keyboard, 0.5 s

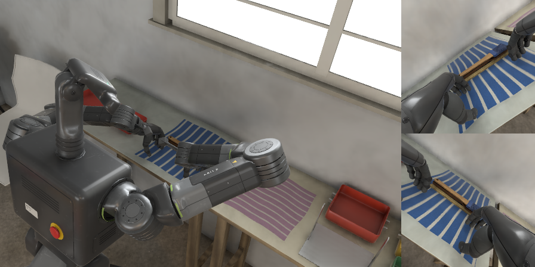R 31 946 917, -11 99 8, 51 -1 86, 44, tips 15 17 124, 21 77 125, 4 77 125, -12 77 122, -27 79 109. L -110 944 1024, 11 99 -8, -66 1 -76, 44, tips 15 -17 124, 21 -77 125, 4 -77 125, -12 -78 122, -27 -79 109. Base. Camera 1757, 4 64 77, 100 -7 0

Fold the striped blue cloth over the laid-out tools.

R> d1 f12 s1 x1 L> d1 f14 s3 l1
